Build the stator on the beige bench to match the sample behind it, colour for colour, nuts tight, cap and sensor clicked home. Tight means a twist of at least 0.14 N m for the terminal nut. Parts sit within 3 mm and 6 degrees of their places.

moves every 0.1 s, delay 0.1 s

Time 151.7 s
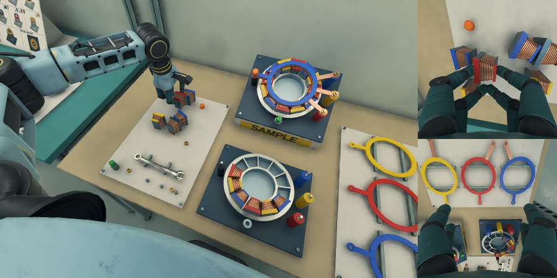C556 R616577285500600501463501407112t519434631i519566631m481566631r481434631e626534210 L472620378507598518460520411027t518519630i519476631m481495630r481505630e411558316

hold
hold
L500493499
L500486498
L500477499
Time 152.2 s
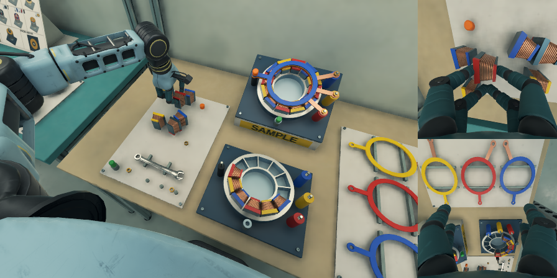C556 R616577285500600501463501407112t519434631i519566631m481566631r481434631e626534210 L472620378507598518460519411027t518519630i519476631m481495630r481505630e411558316

L501470498500501500500
L505466494500504499500
L511466487500507500500
L519471479500512500500
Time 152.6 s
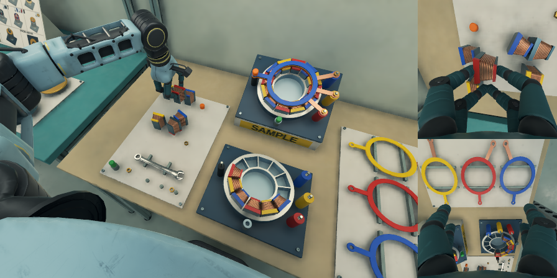C556 R616577285500600501463501407112t519434631i519566631m481566631r481434631e626534210 L473611377508598518458520412027t518519630i519476631m481495630r481505630e411555316

L527478472500515500500
L534487465499518500500
L539493461499520500500e510498507
L542496459499522500500
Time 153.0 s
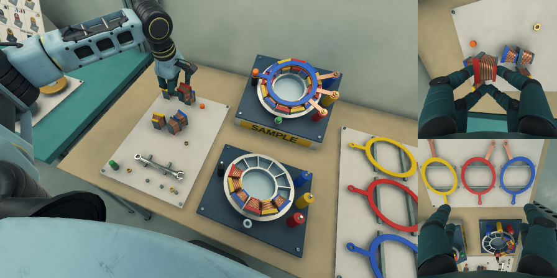C556 R616577285500600501463501407112t519434631i519566631m481566631r481434631e626534210 L480605370510598517446520418027t518519630i519476631m481495630r481505630e411554317

L542498459500523500500
L542499459500523499500
L542500459499523499500
L541500459499523499500
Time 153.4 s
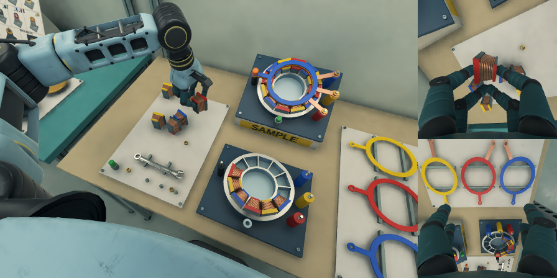C556 R616577285500600501463501407112t519434631i519566631m481566631r481434631e626534211 L495604356514598514426519435027t518519630i519476631m481495630r481505630e417554320

L541499458499522500500
L541498458500522500500
L542498458500522500500e531500512
L541497459499523500500
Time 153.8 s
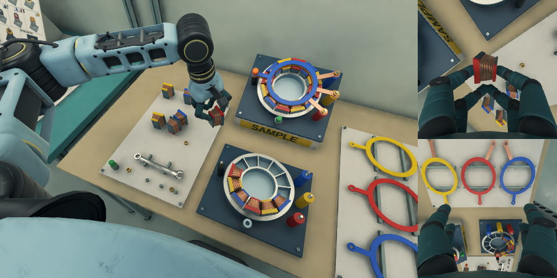C556 R616577285500600501463501407112t519434631i519566631m481566631r481434631e626534211 L508604343516598510413519455027t518519630i519476631m481495630r481505630e425556324

L541497459499523500500
L540497459499523500500
L540497458500523499500
L540497459500523499500
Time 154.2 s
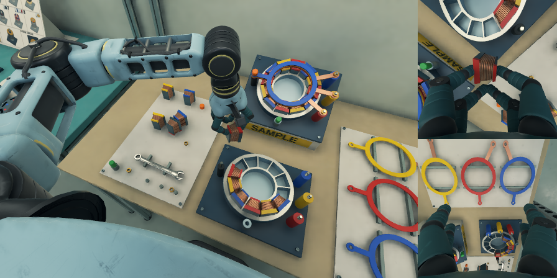C556 R616577285500600501463501407112t519434631i519566631m481566631r481434631e626534211 L521605331517598505404518477027t518519630i519476631m481495630r481505630e437557327

L540498459500522499500
L541498459499522500500
L541498459499522500500e548499500
L542498459499523500500e549498498
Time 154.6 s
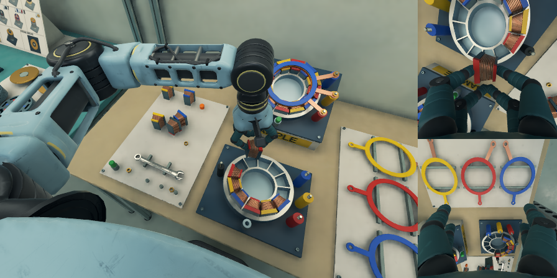C556 R616577285500600501463501407112t519434631i519566631m481566631r481434631e626534211 L534604318518598501402518501027t518519630i519476631m481495630r481505630e451557328

L542499459500523499500e549498495
L540500460500522499500e548500492
L536502462500520499500e544501490
L528506470500515499500e534503491
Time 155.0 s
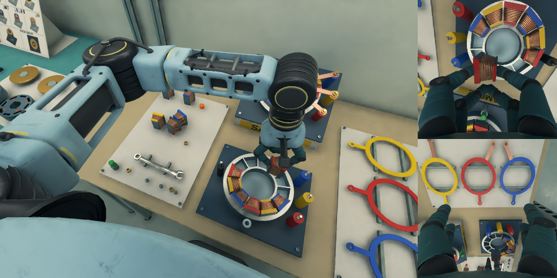C556 R615577285500600501463501407112t519434631i519566631m481566631r481434631e626534211 L548604306517598496405517525027t518519630i519476631m481495630r481505630e466556326

L520512478500511499500e525506492
L511518488e514509494
L504522494e506511496
L500525498e502511497
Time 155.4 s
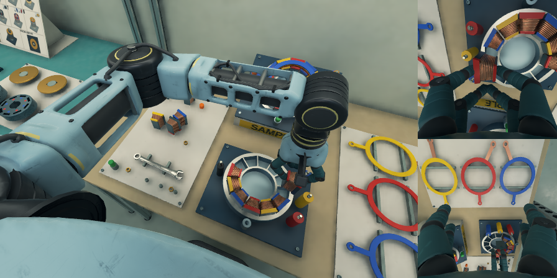C556 R615577285500600501463501407112t519434631i519566631m481566631r481434631e625534211 L554609299516598494408517536027t518519630i519476631m481495630r481505630e472559324

L498524498
L498521499
L498516498
hold
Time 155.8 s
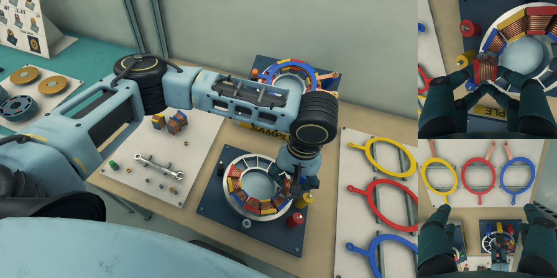C556 R615577285500600501463501407112t519434631i519566631m481566631r481434631e626534211 L554617299517598494408518536027t518519630i519476631m481495630r481505630e472562324

hold
hold
hold
hold
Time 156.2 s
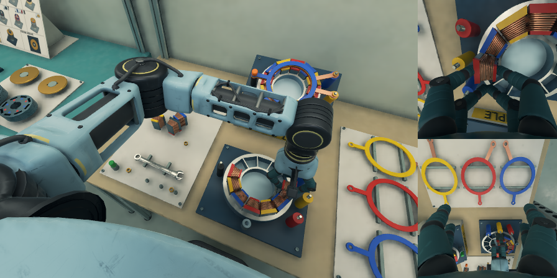C556 R615578285500600501463501407112t519434631i519566631m481566631r481434631e626534211 L554619299517598494408518536027t518519630i519476631m481495630r481505630e471563324

hold
L498499500
hold
L497499500
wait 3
L499499499499500501500
L499500499
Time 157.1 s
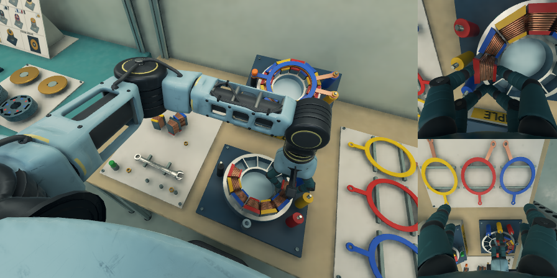C556 R615578285500600501463501407112t519434631i519566631m481566631r481434631e626534211 L554619299517598494408518536027t518519630i519476631m481495630r481505630e471563324

L500501499t500477490i500539478
L500503500
L500503499
L499503499
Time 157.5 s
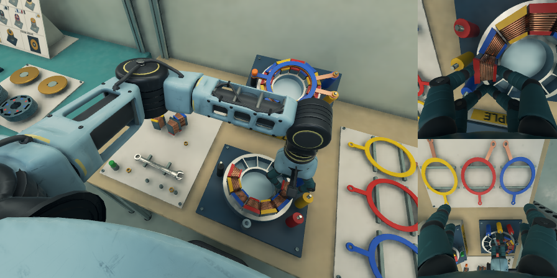C556 R615578285500600501463501407112t519434631i519566631m481566631r481434631e626534211 L554620299516598493408517536027t518519630i519477631m481495630r481505630e472564323

hold
L499501499
hold
hold
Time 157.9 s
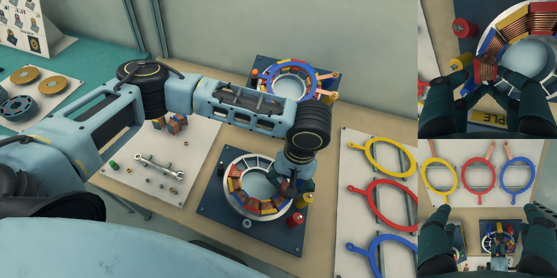C556 R615577285500600501463501407112t519434631i519566631m481566631r481434631e626534211 L554621298516599493408517536027t518519630i519477631m481495630r481505630e472564323

hold
L499500499
L499502499500500499500
L499505499
L499507499
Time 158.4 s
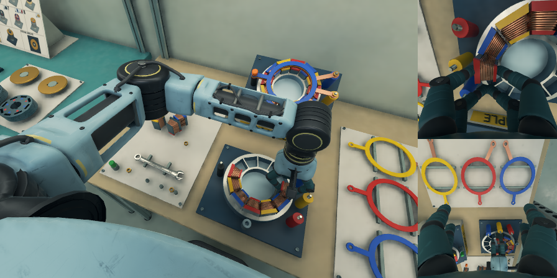C556 R615577285500600501463501407112t519434631i519566631m481566631r481434631e626534211 L554621298516598494408517536027t518519630i519477631m481495630r481505630e472564323

L499507499
L499506499501500499500
hold
hold
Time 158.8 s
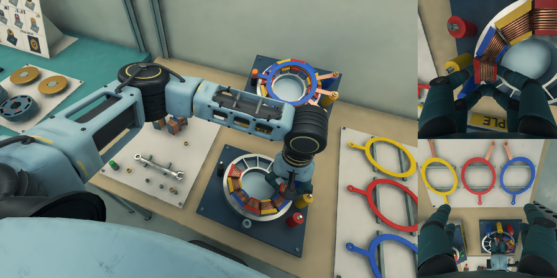C556 R615577285500600501463501407112t519434631i519566631m481566631r481434631e626534211 L554624298516598494409517536027t518519630i519477631m481495630r481505630e472565323

hold
hold
L500500499t500488496i500521492m500519489r500481489
Lt500501500i500501500m500501500r500501500
Lt500502500i500498500m500498500r500502500
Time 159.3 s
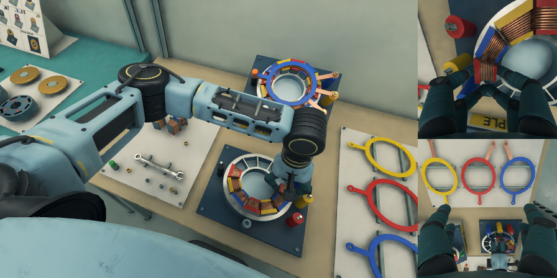C556 R615577285500600501463501407112t519434631i519566631m481566631r481434631e626534211 L555624298517598495409517537027t518520630i519477631m481495631r481505630e472565323

Lt500503500i500496500m500496500r500504500
Lt500509500i500490500m500485500r500514500
L498499500t500510500m500481500r500519500
Lt500507500i500496500m500483500
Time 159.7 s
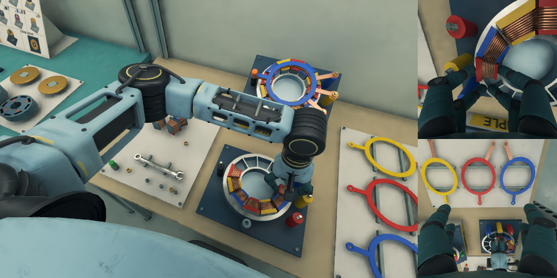C556 R615578285500600501463501407112t519434631i519566631m481566631r481434631e626534211 L555624298517598494409518537036t518525630i519473631m481490631r481510631e472565323

Lt500499501i500503500
Lt500496501i500505500r500505500
hold
Lt500498500m500499500
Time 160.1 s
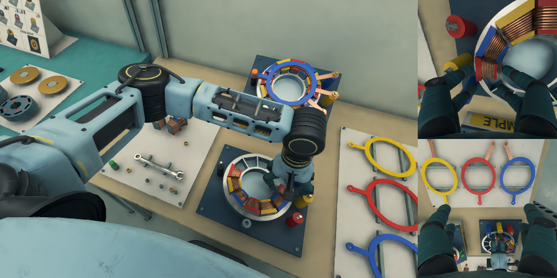C556 R615578285500600501463501407112t519434631i519566631m481566631r481434631e626534211 L555624299517598494409518536042t518529631i519471631m481474631r481526631e472565323

hold
hold
L499493499
L499486500
L500476500
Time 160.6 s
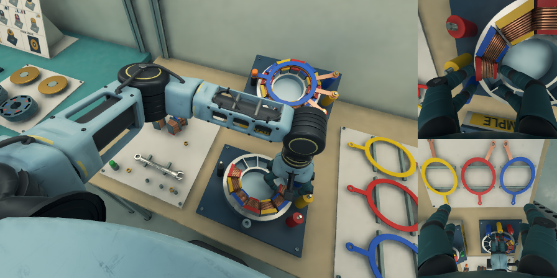C556 R615578285500600501463501407112t519434631i519566631m481566631r481434631e626534211 L555623299517598494409518536039t518527631i519472631m481473631r481527631e472565323

L498470501500499500500
L492466505500496500500
L485466509500492500500
L475470514500487500500
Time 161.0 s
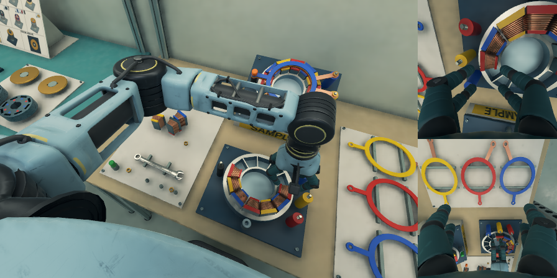C556 R615578285500600501463501407112t519434631i519566631m481566631r481434631e626534211 L554615299517598495408518534039t518527631i519472631m481473631r481527631e471562324

L467475519500484501500e470487510
L458484523500480501500e459490510
L451491527500478501500
L447496530500476501500
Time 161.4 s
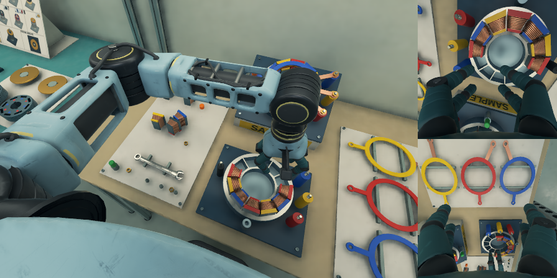C556 R615578285500600501463501407112t519434631i519566631m481566631r481434631e626534211 L542607307518598499403518515039t518527631i519472631m481473631r481527631e458558328

L445498531500476501500t500501500m500499500r500501500
L444499531500476501500
L444499531500476501500
L444500531499475501500
